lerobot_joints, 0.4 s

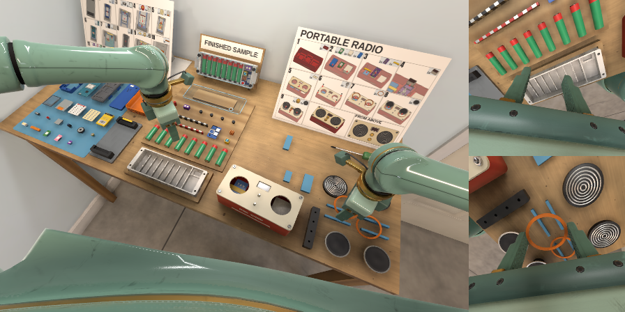R joints 55 55 -85 116 84 -91 31, 350 -243 80, 2 -1 -100, 87 -49 2, 63. L joints 85 46 -105 95 104 -82 24, 468 256 140, 1 0 -100, -79 -62 -1, 50. Torso joints 416. Base. Camera 109 11 638, 52 9 -85, 17 -99 0
{"right_j1.pos": 55.4, "right_j2.pos": 54.8, "right_j3.pos": -85.2, "right_j4.pos": 116.3, "right_j5.pos": 83.9, "right_j6.pos": -91.2, "right_j7.pos": 31.4, "right_grip.pos": 57, "left_j1.pos": 85.1, "left_j2.pos": 46.2, "left_j3.pos": -105.0, "left_j4.pos": 95.5, "left_j5.pos": 104.4, "left_j6.pos": -82.2, "left_j7.pos": 23.7, "left_grip.pos": 46, "t1.pos": 415.8, "forward.pos": 0.0, "left.pos": 0.0, "turn_left.pos": 0.0}

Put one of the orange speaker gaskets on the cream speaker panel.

{"right_j1.pos": 61.2, "right_j2.pos": 43.4, "right_j3.pos": -87.2, "right_j4.pos": 116.9, "right_j5.pos": 90.8, "right_j6.pos": -101.1, "right_j7.pos": 46.2, "right_grip.pos": 54, "left_j1.pos": 85.1, "left_j2.pos": 46.2, "left_j3.pos": -105.0, "left_j4.pos": 95.5, "left_j5.pos": 104.4, "left_j6.pos": -82.2, "left_j7.pos": 23.7, "left_grip.pos": 46, "t1.pos": 415.8, "forward.pos": 0.0, "left.pos": 0.0, "turn_left.pos": 0.0}
